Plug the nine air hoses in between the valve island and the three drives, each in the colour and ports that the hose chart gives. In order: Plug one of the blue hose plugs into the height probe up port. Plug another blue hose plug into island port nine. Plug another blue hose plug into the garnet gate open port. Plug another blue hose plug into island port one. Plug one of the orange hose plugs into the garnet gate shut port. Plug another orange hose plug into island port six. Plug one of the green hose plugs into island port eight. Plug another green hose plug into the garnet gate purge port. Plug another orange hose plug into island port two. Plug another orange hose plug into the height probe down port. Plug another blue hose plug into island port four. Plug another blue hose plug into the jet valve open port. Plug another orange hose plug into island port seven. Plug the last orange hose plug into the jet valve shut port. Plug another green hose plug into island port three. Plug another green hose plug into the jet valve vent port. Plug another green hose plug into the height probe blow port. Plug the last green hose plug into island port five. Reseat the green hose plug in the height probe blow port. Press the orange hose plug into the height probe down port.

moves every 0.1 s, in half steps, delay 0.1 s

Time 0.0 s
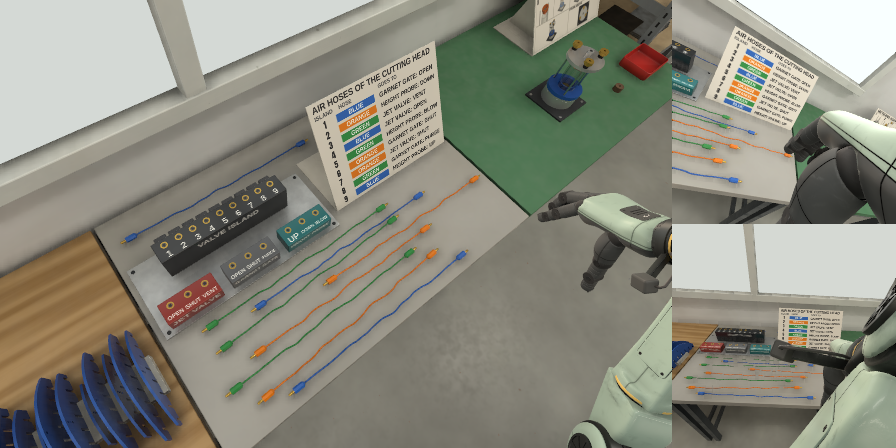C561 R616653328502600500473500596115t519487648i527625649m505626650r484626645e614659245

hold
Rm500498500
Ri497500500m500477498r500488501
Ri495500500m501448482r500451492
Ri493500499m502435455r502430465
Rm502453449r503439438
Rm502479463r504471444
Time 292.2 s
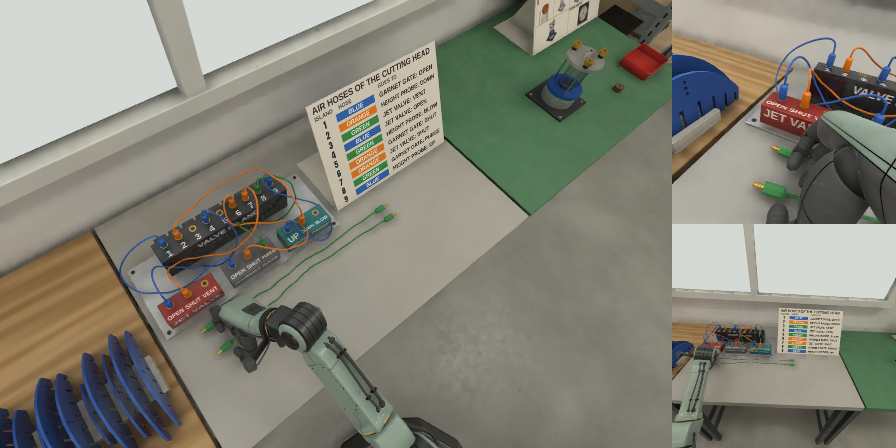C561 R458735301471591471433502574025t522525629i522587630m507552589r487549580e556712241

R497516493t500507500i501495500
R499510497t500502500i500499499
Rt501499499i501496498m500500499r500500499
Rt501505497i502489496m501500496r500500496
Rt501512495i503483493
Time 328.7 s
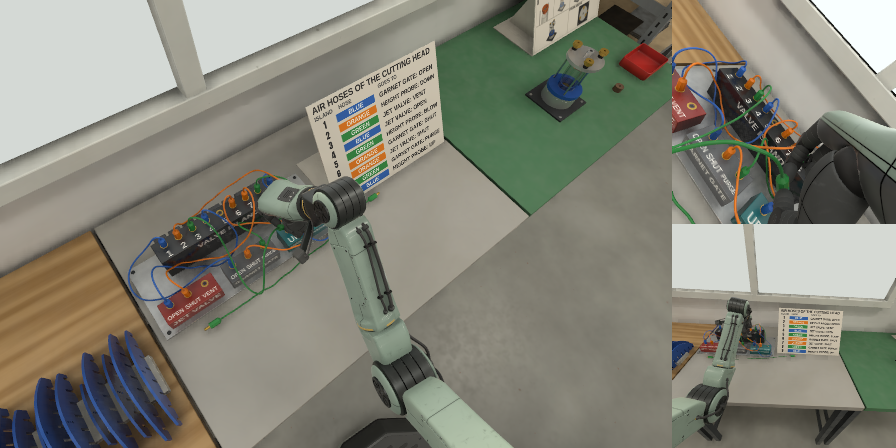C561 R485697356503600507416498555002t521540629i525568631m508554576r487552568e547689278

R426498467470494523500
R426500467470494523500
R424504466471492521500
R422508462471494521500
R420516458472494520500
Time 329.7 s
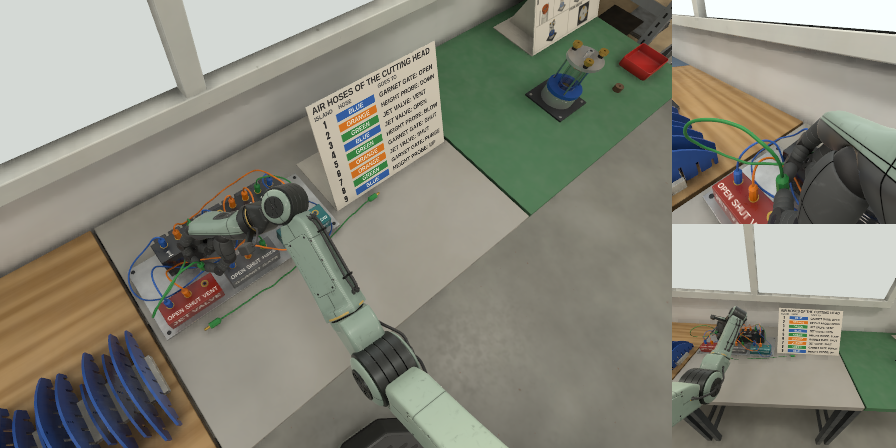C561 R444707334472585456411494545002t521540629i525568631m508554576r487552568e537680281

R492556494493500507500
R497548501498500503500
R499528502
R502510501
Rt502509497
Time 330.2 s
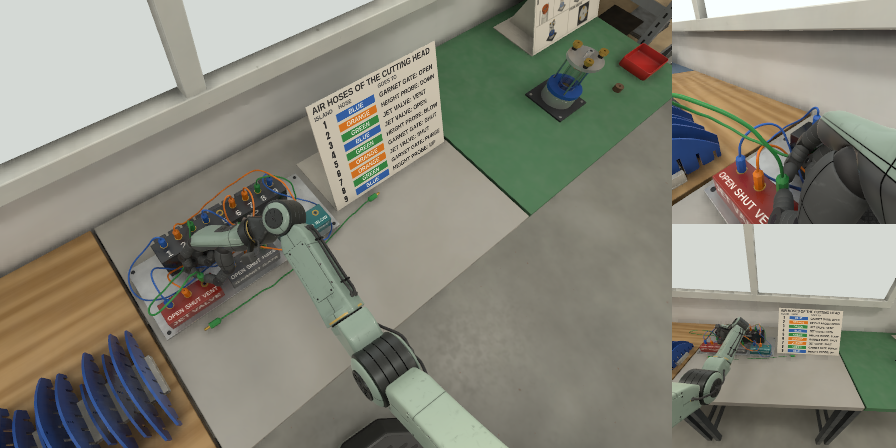C561 R442718333469582452411493545002t521540629i525568631m508554576r487552568e537681281

Rt501506498i500494497
Rt501505498i500495498
Rm500500501
hold
Rm500499501r500499501
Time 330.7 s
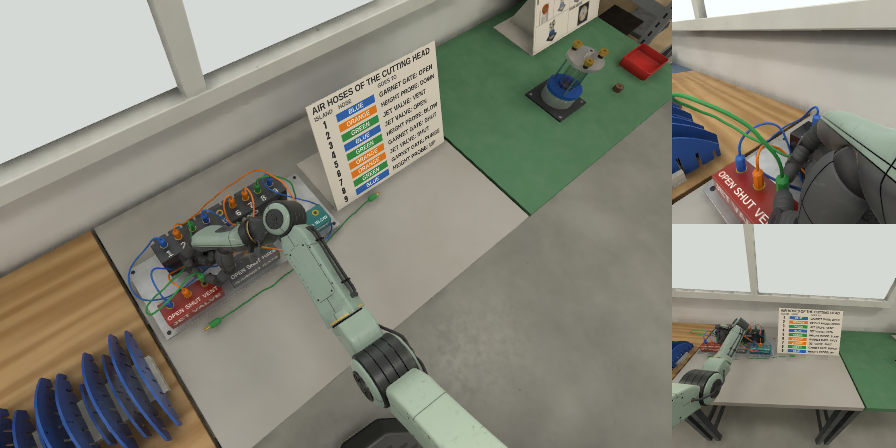C561 R442719333469582452411492545002t521540629i524568631m508554576r487552568e537681280

hold
hold
hold
R498508499497500498500t501507497i501493497
R498518496494500494500r500501499
R497518498m500500499
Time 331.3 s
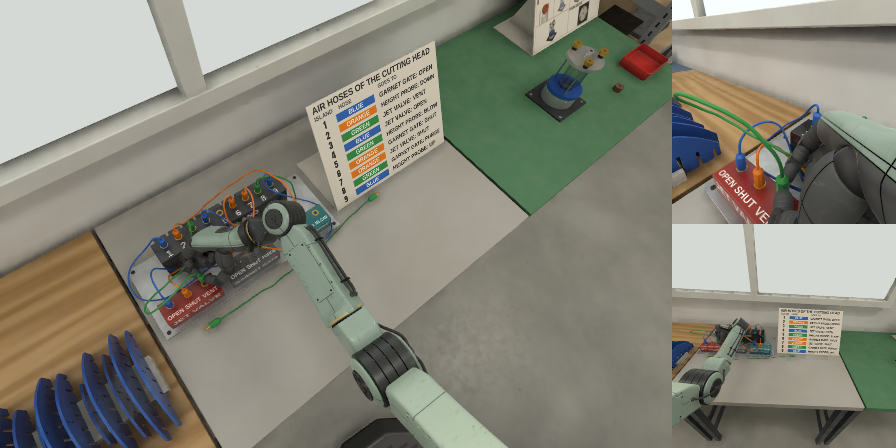C561 R442720332470582451411494545001t521540629i524568631m508554577r487551568e537681281

R497514501t502508497
R499512502
R500512500
R500512500t502509496i502492496
R499514497t501511495i502490495
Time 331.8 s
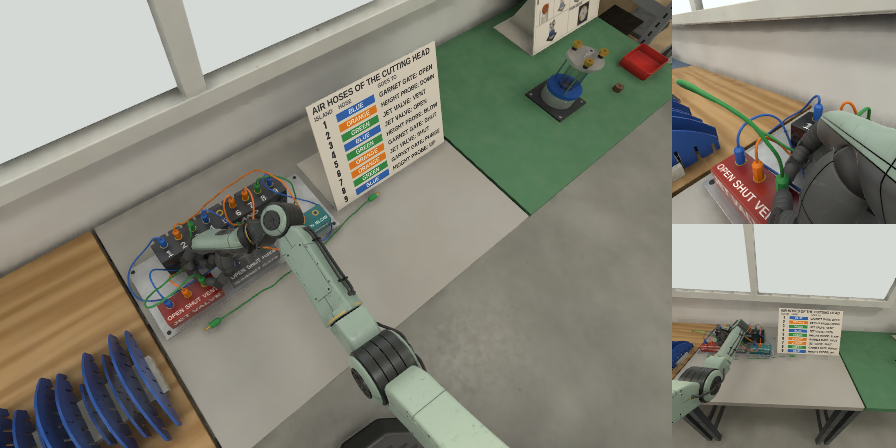C561 R442723332471582450411496545002t522540629i524567631m508554576r487552568e536679281

Rt501512494i502489494
Rt502513494i502488493
Rt502515493i502487492
Ri503486492
Ri503487492
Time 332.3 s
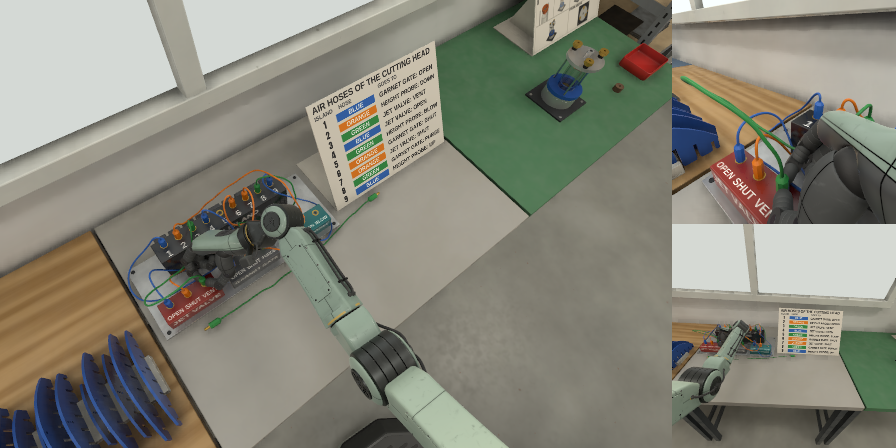C561 R442724332471582450411496545001t522540629i524567631m508554576r487552568e536679281

R498504499t502511495i502491495m500500503r500499502
R498500499t501503498i500501498m500499507r500497507
R498494496t500498500i498507500m500501510r500498508
R498486496t501497500i499508500m500501509r500499507
R499478497i498507500m500500510r500499506
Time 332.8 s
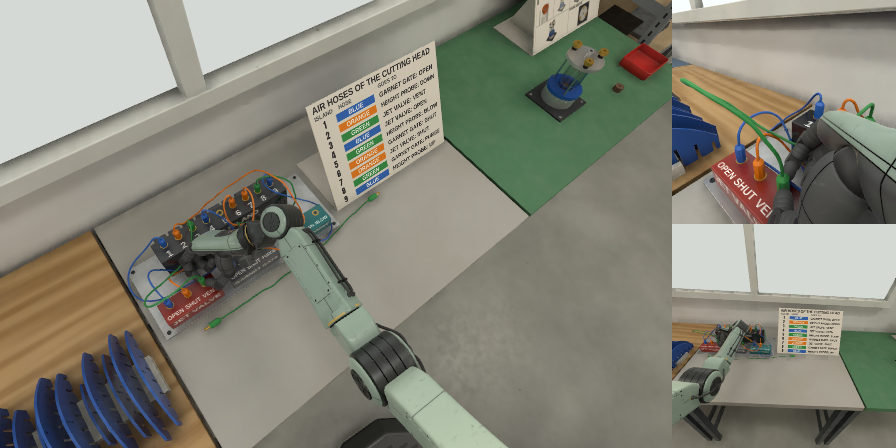C561 R441723332471582450411496545004t522539629i525571631m508553584r487549575e536680281

R501476498t501498500i499503500m500499506
R501476498i499500500m500499502
R500478500t499500500r500500501
Rt500501500
R500496500t500501500
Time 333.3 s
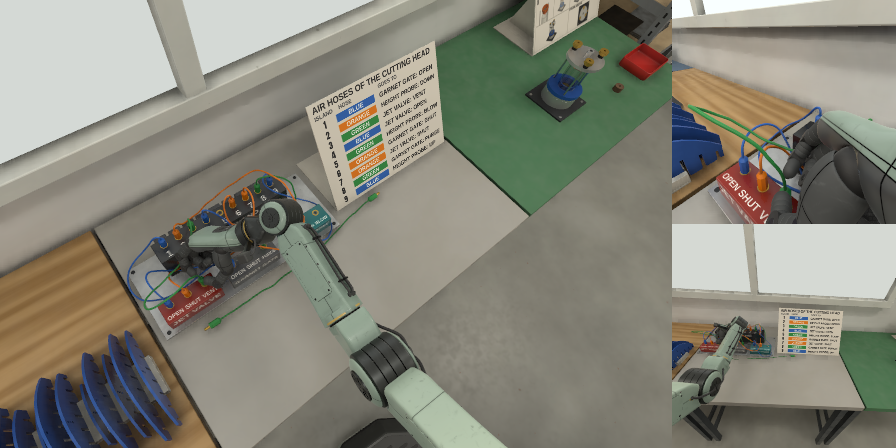C561 R441717332471582450411496545008t522537629i524575631m508553590r487548580e536680280

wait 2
Ri500498500
Rt500504500i501495500
R499500502i501495500
Ri501495500
Rt500503500i500496500
Rt500500499i500498499
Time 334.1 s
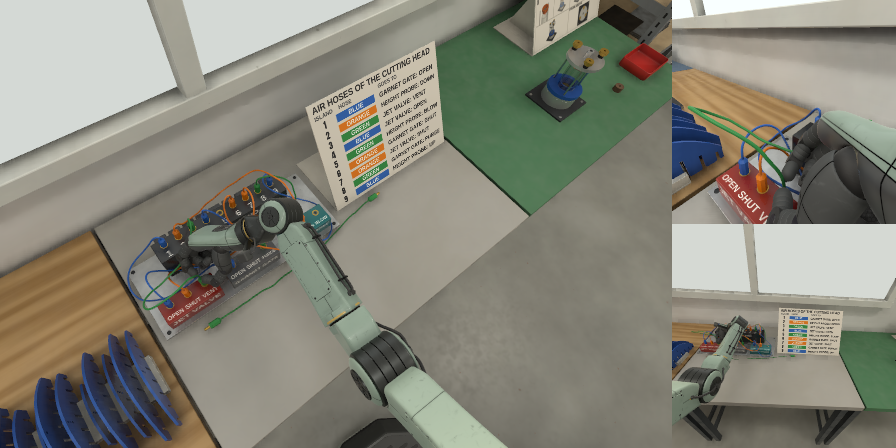C561 R441717332471582450411496545001t522541629i525570631m508552590r487549580e536680281

Rt500506497i501493496m500500497r500500497
Rt501512494i502488493m500499496r500500496
Rt502514493i503487493
R500500500t500498501i500502502m500500502r500500502
Rt499502500i499499501m500501501r500500502
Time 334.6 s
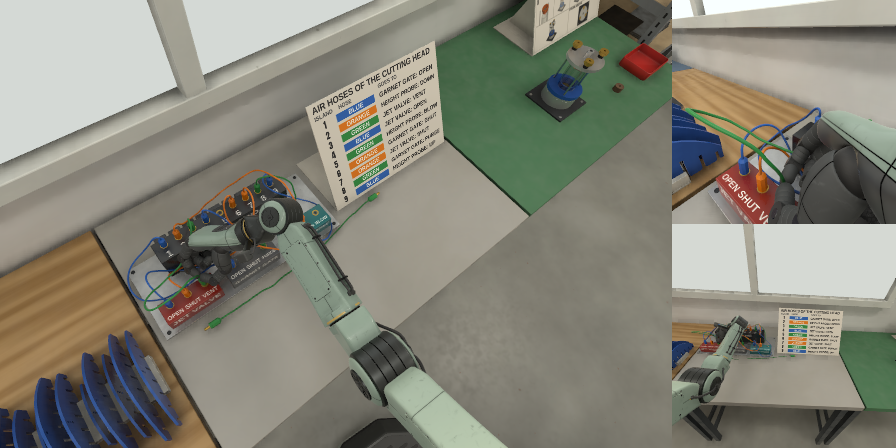C561 R441717332471582450411496545000t523546627i526564628m508552586r487549576e536680281

Rt499505498i497496499m500501497r500501498
Rt500505498i499496498m500500496r500500496
R500502500t500504499i500497499m500500496
R500504500t500503500i500498500m500500496r500500497
R500506500t500502500i500499500r500500497
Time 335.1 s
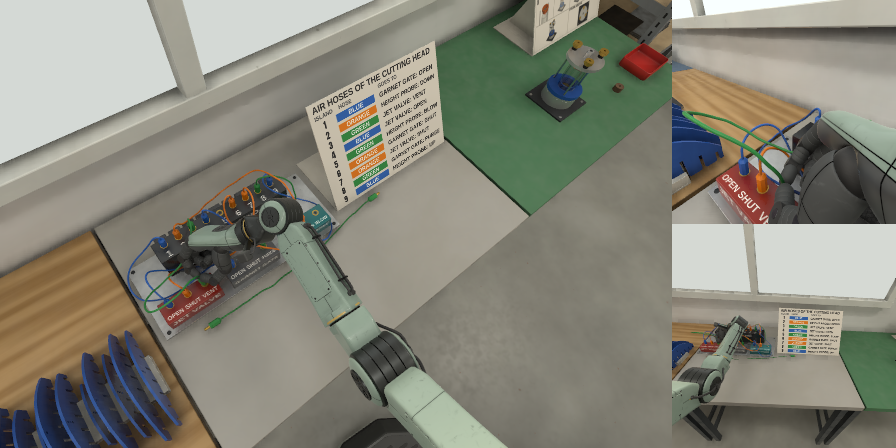C561 R441717332471582450411496545000t522545628i525564629m508552584r487549574e536680281

Rt500501500r500501498
R500508500m500500501r500501500
Ri500500501m500500502r500500502
R501512498m500500503r500500503
R501518498t500500501m500500503r500499503
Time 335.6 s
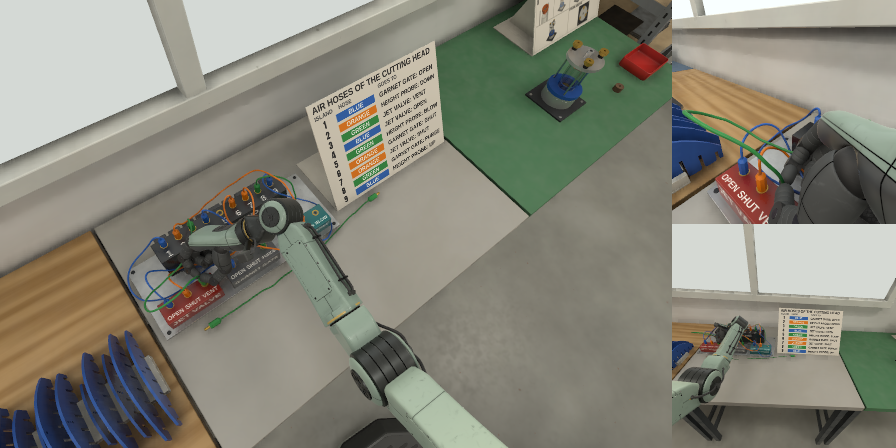C561 R441717332471582450411496545000t522546628i525564630m508553582r487550573e536680281

R501526498m500500503r500500503
R498532499t499500501m500500503
R498532496r500500502
R496534495m500500502
hold
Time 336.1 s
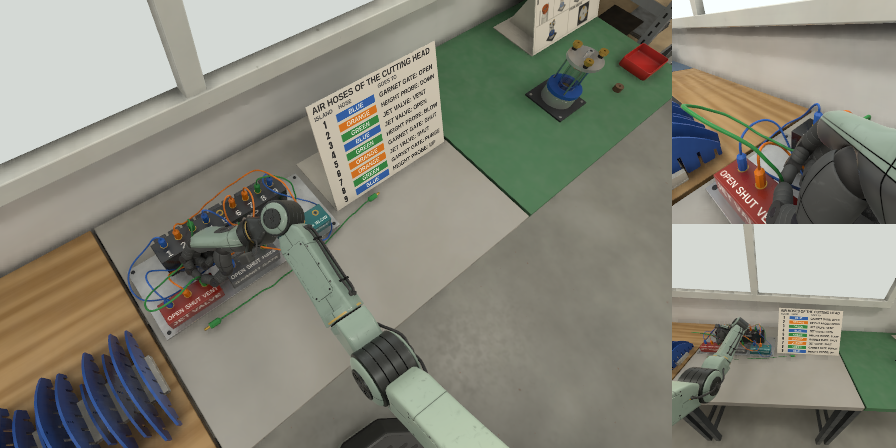C561 R442719332470582451411495545000t525546627i525564630m508552586r487549577e536679281

R496530495r500500501
R496518495t498501501i500499500m500500499r500500499
R498506496t498502501i500498500m500500497r500500497
R497504498m500500496
Rt498500501i500500501r500501497
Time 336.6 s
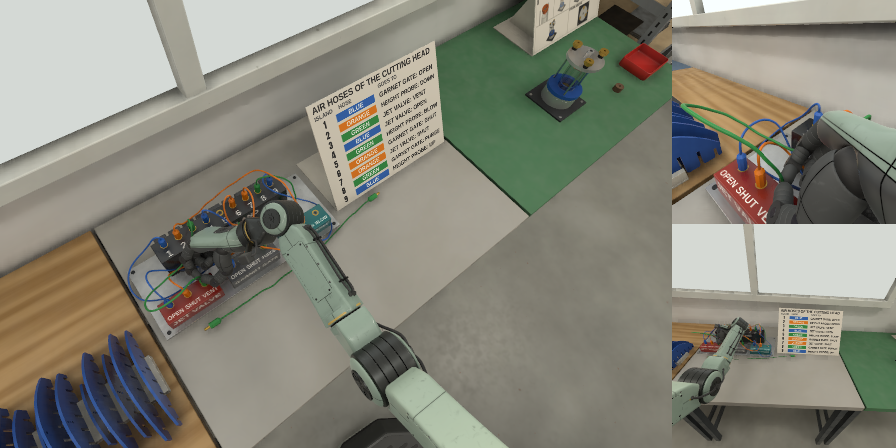C561 R442719332471582450411496545000t524546627i525564630m508552586r487549576e536680281

Rm499500500r499500500
Rm499500502r500500502
Rm500500503
R499506497r500500502
Rm500500502r500500502
R499504497
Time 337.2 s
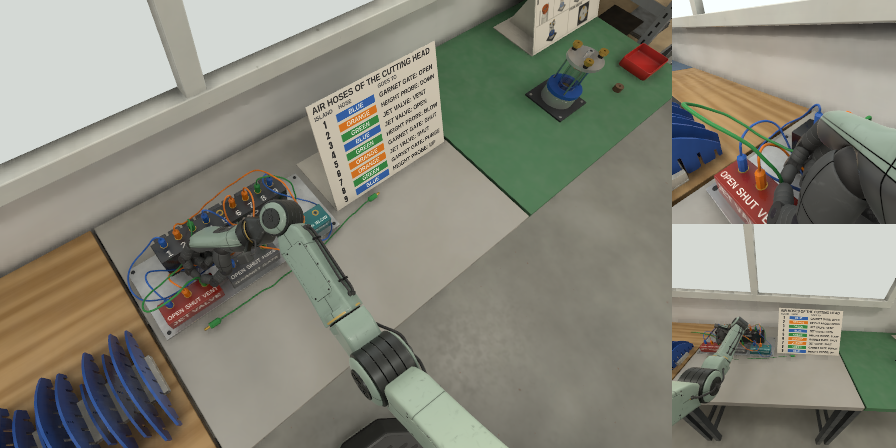C561 R441719332471582450411496545000t524545628i525565631m508552586r486549577e536680281

R498500499
R501484503m500500501
R504464508
R508438513504500501500
R513420516510498500500
R521412519516494498500i499503499m500500502r500499502
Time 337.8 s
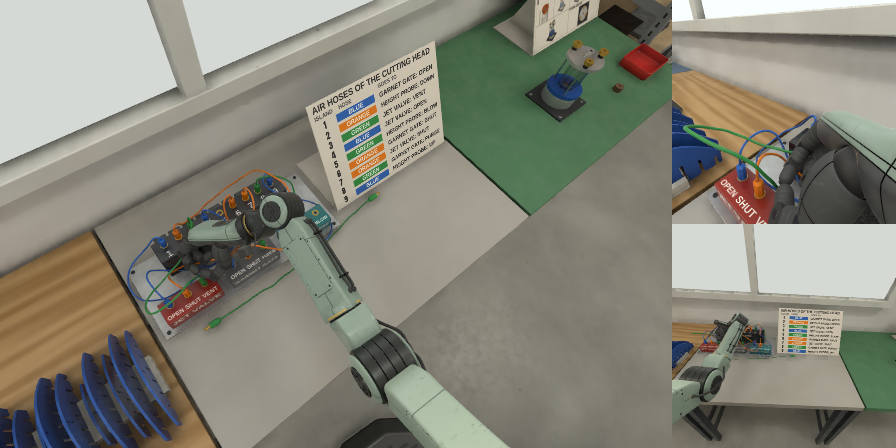C561 R442711333471582451411495545000t522545628i525565631m508552588r487549578e536679282

R532416524520492499500
R550440536524492500500
R570468550527492499500
R580486556528490497500
R581494555530490498500
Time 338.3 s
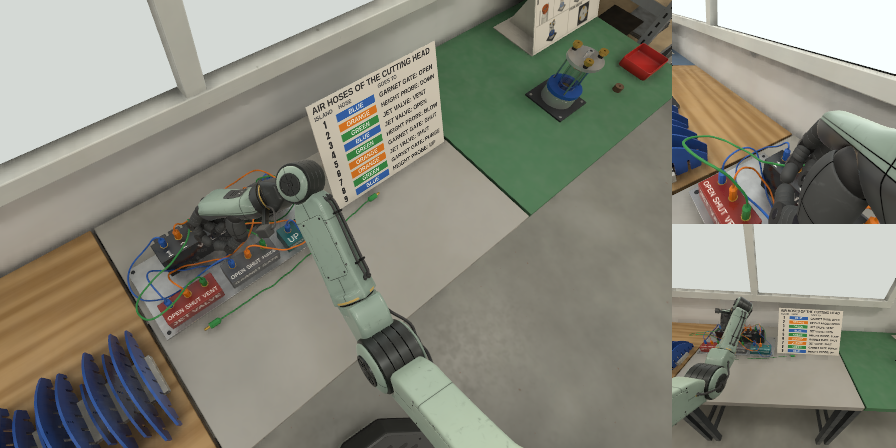C561 R457693345474592471408486537000t522545628i525567630m508552590r487548580e542677287

R581496555533490498500
R584498554533490498500
R584498554533490498500
R580502554536490497500
R578504553536490497500
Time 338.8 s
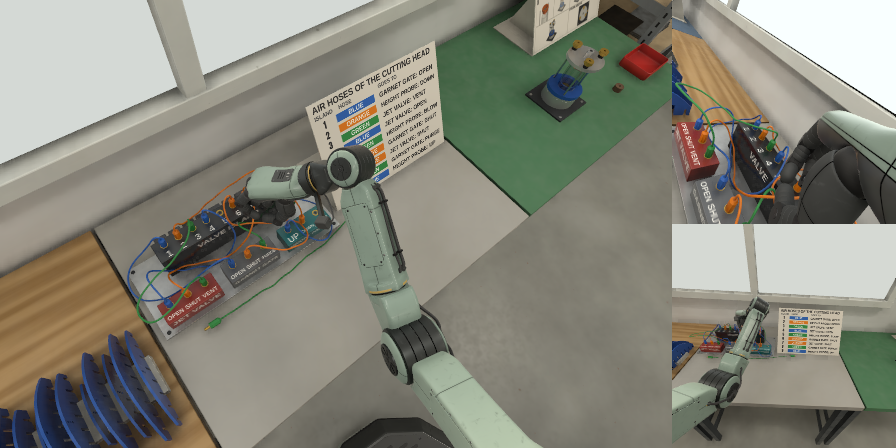C561 R478693360477597496405478523000t522545628i525568630m508552590r487548580e551680289

R577506550533490498500
R577508547533490498500
R580514546536490497500
R581516548536490497500
R579518548534490499500
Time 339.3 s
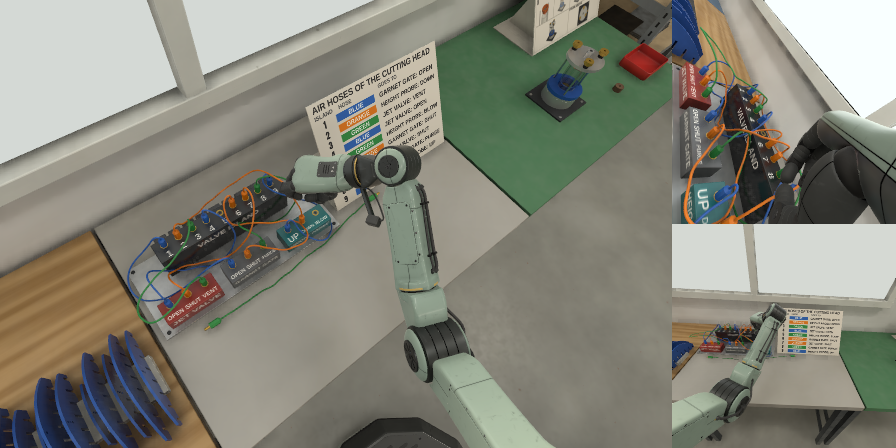C561 R502695377477593529403475504000t522545628i525568630m508552590r487548580e565684289

R577524550534490499500
R577528550534490499500
R578532553534492496500
R576538551533492498500
R550526534523494498500
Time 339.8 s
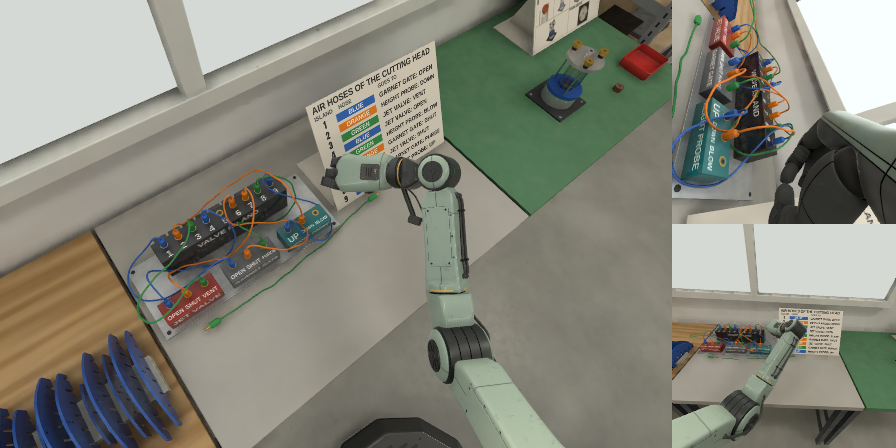C561 R521701391474581553403477488000t522545628i525568630m508552590r487548580e574687289

R518510512
hold
hold
hold
hold
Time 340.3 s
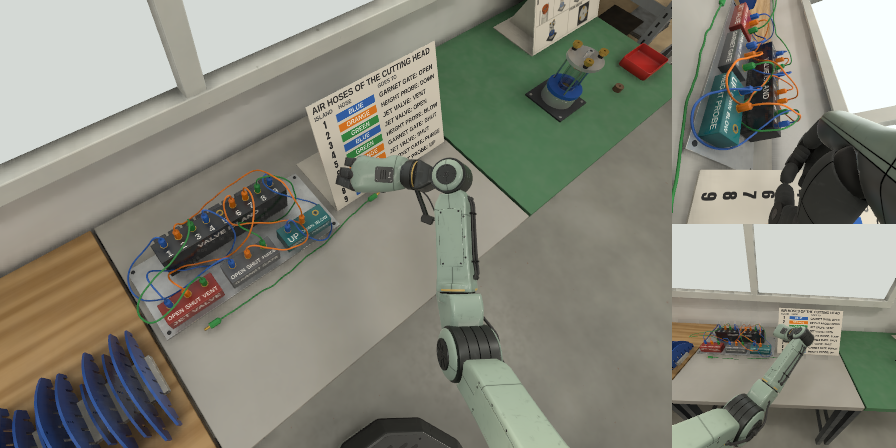C561 R528704396473575560404479484000t522545628i525568630m508552590r487548580e578687289

R532522521513496499500
R561546539524492500500
R569562541526492501500
R559570535524494500500
R539570524520496499500
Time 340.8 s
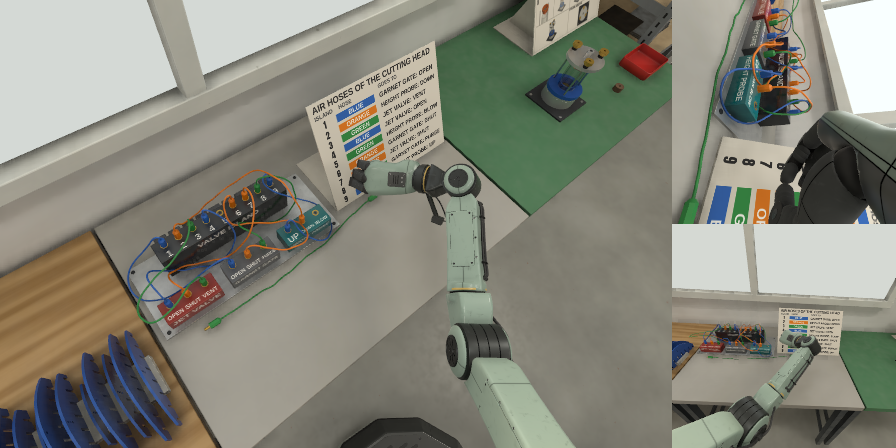C561 R538713403470566569405482476000t522545628i525568630m508552590r487548580e583686290

R522564515516498498500
R508556506510498499500
R502548501
R499536502501500498500
R496526499
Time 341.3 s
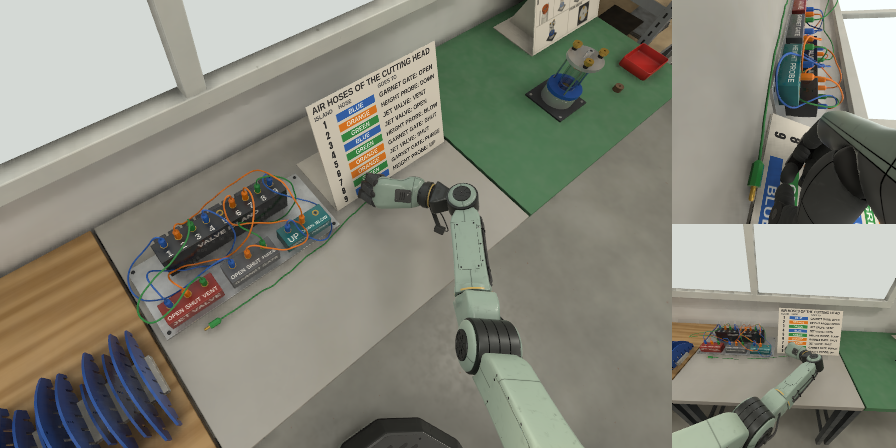C561 R544729407468557576405485471000t522545628i525568630m508552590r487548580e586684291

R497518501
R500512500
R507510493t501499501
R513514485
R516514480
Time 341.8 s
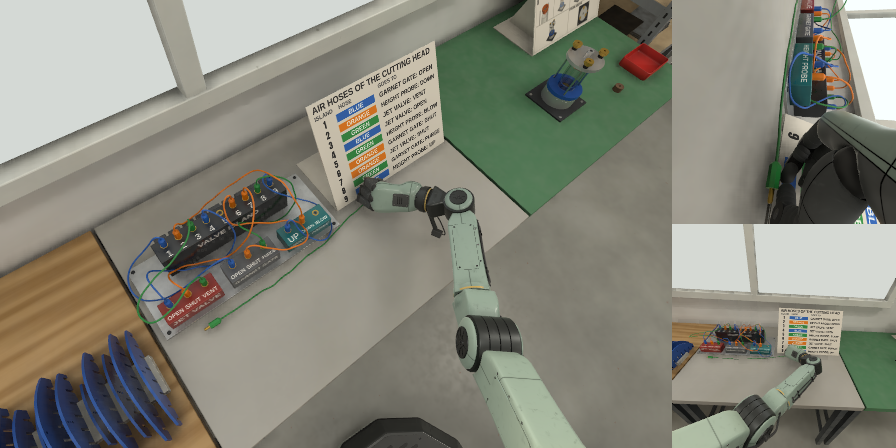C561 R544733407468557576405486471000t521546627i525568630m508552590r487548580e586683292

R518512476t503499502
R521516473t505499502i500499500
R520518475t505498502
R520520475t505498502
R521522473t505497502
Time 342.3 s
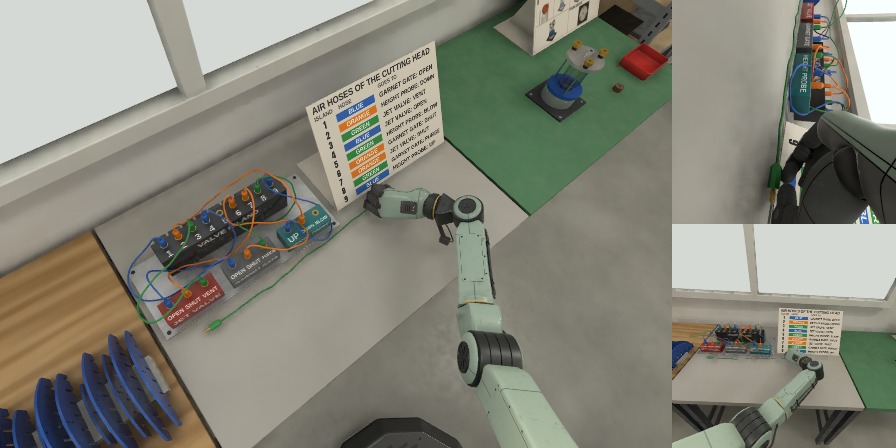C561 R549733402468556576405486471000t520547628i524570631m508552590r487548580e588690286

R519526472t501499500i501496499
R515522478t498500499i500498501
R504500493i500500501
R500488500t499500500
R499486502i500501500
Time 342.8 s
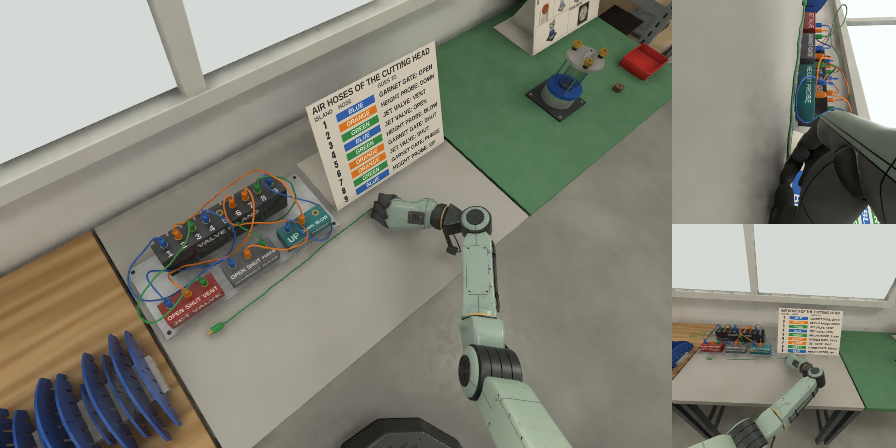C561 R553735396468557576405486471000t522545628i525566631m508552589r487548580e590695280

hold
hold
hold
Rt500498500i499502500
R500498500t500495500i499506500
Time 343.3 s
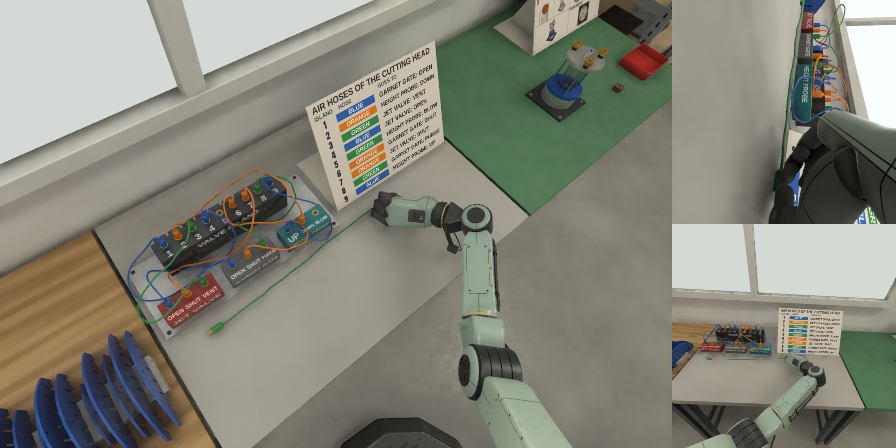C561 R553734397468557576405486471000t522545629i525567631m508552590r487548580e590694281

R500496500t500492500i499509500
R500492500t500491501i499509500
R498484499t500494500
R498476499500502500500
R499474497500506500500
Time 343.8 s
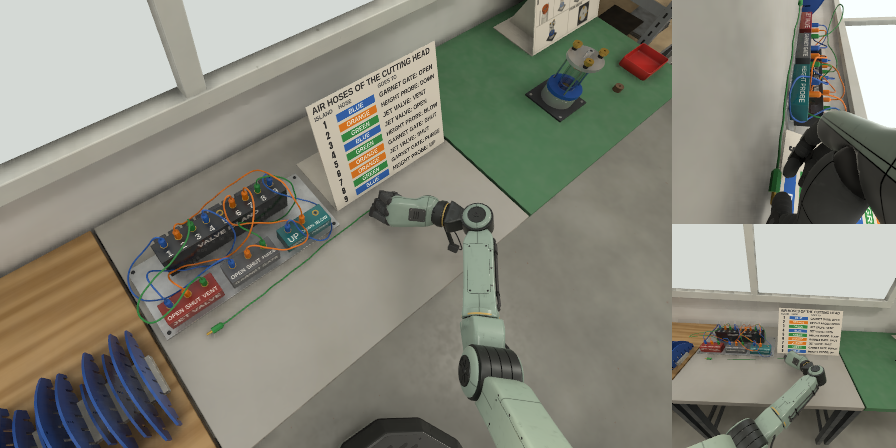C561 R553731397469557576405486472011t522535629i523578631m508552590r487548580e589695280

R502476497500512500500
R501486496501522498500
R498496496501530498500
R498500496499534497500
R499500497499536497500
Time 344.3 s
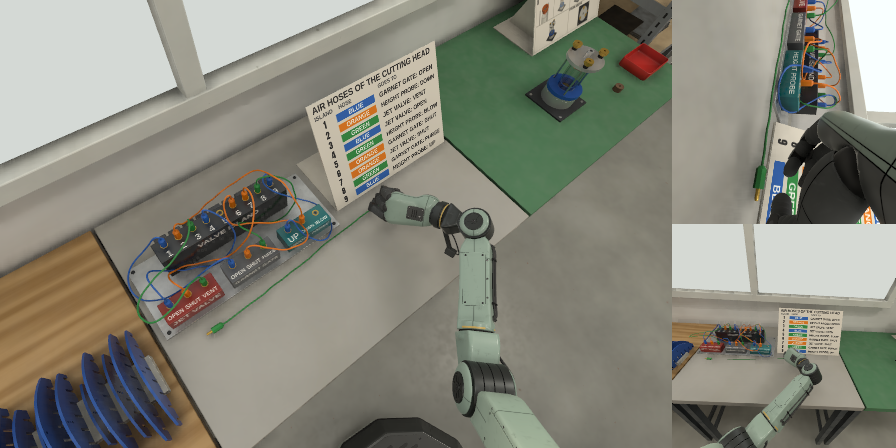C561 R553727396482558580402486487011t522535629i523578631m508552590r487548580e587701273

R498500496501534498500
R498500496501534498500
R498500496501536498500
R498502496501534498500
R499502497501534498500
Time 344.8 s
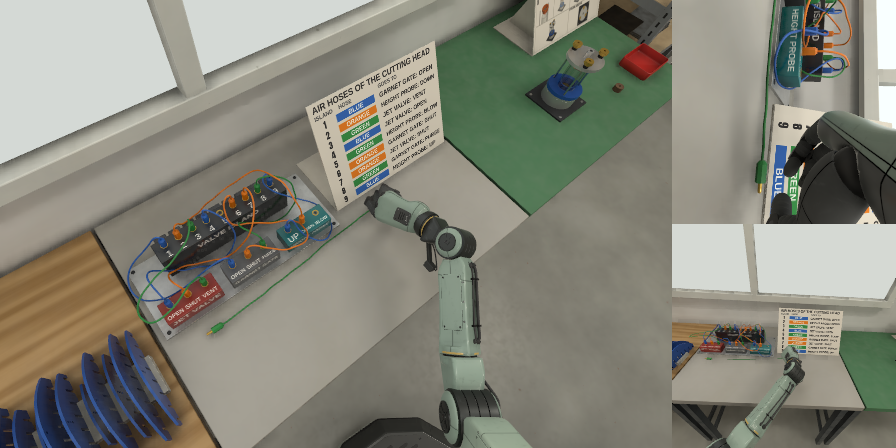C561 R554727395510558580403488521011t522535629i523578631m508552590r487548580e581707262

R499502497501534498500
R499500497501534496500
R499500497501534496500
R498500496501536498500
R498502496499536497500
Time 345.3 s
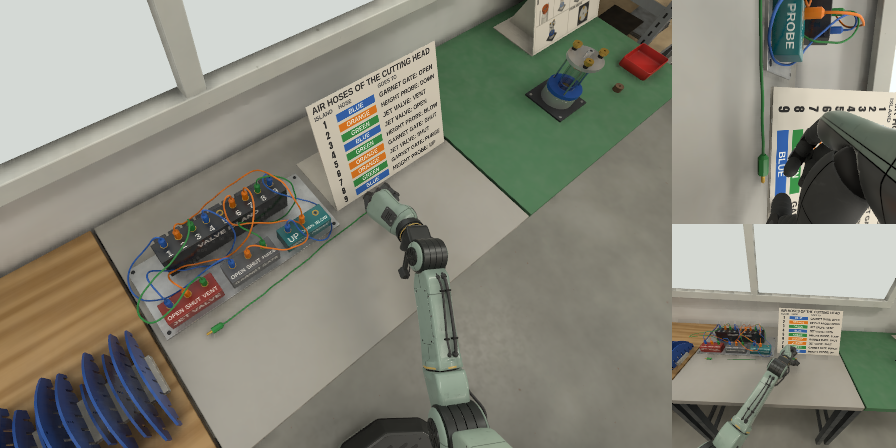C561 R556727394536558573414490551011t522535629i523578631m508552590r487548580e575710257

R499502497499534497500
R499502497499534497500
R499502497499536497500
R499502497499536497500
R499502497499534497500
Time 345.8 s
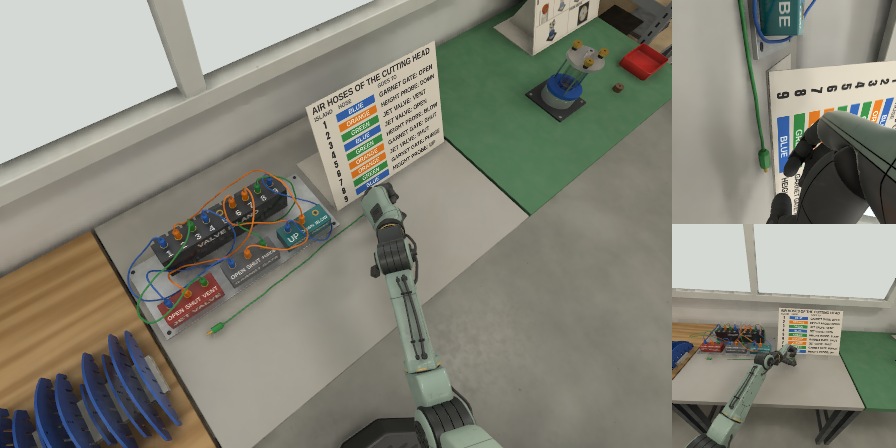C561 R557727393559557557436491576011t522535629i523578631m508552590r487548580e569708258

R499504497498532496500
R499512497499524497500
R499520497499516497500
R499514497
R501504498500502500500
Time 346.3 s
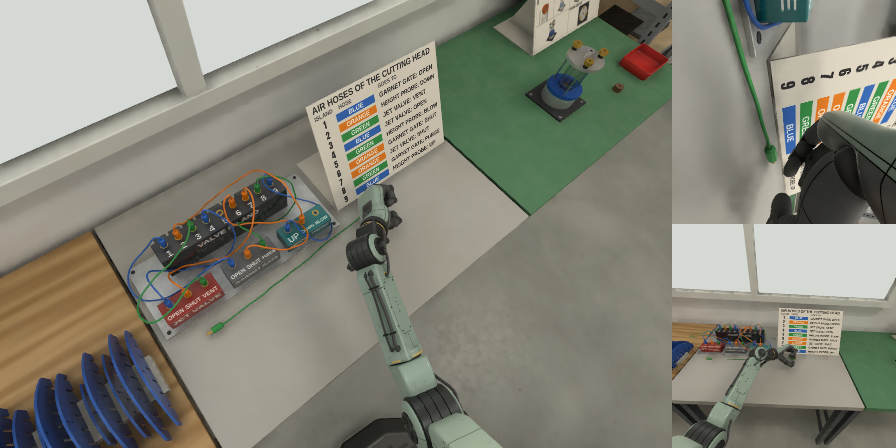C561 R557730391573556540457492590011t522535629i523578631m508552590r487548580e563705263

R501502498
hold
R499498502
R496488507500496500500
R493480510500490500500
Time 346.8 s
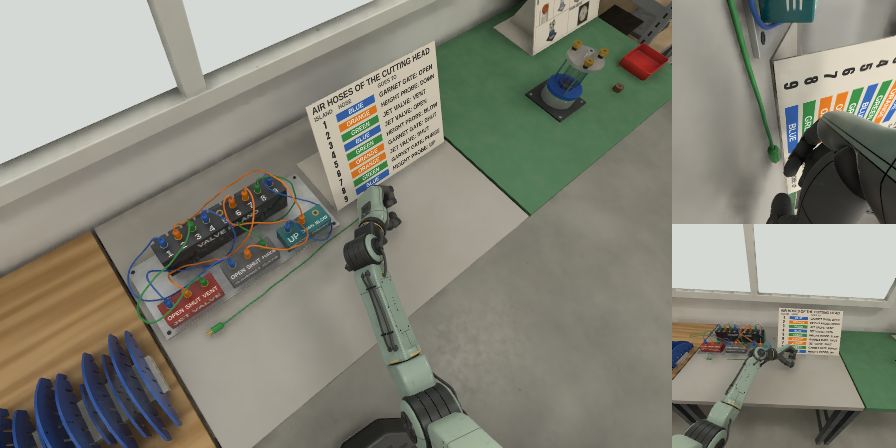C561 R557730392573556540457492590011t522535629i523578631m508552590r487548580e563705263

R492484512500480500500
R495494511500472500500
R496500509500468500500
R496500509500466500500
R496502507500466500500
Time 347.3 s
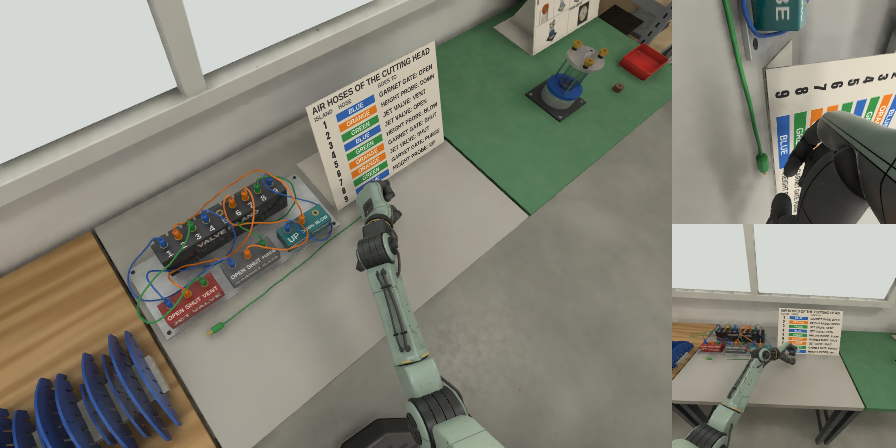C561 R555727395564556553440493580011t522535629i523578631m508552590r487548580e566706261

R496502507499466502500
R496500507499466502500
R496500507502466501500
R494500508500466500500
R495502511499468502500
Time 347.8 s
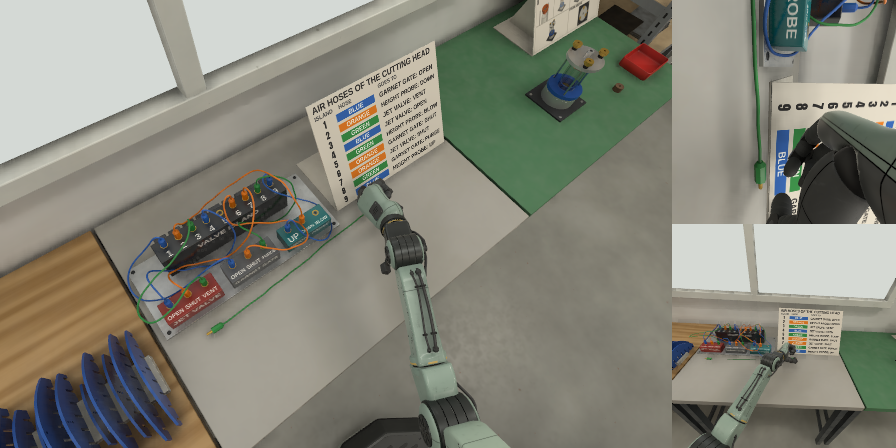C561 R552728397544556571418493557011t522535629i523578631m508552590r487548580e572708260

R493510510499478502500
R494520508500490500500
R497514505500496500500
hold
R500500500
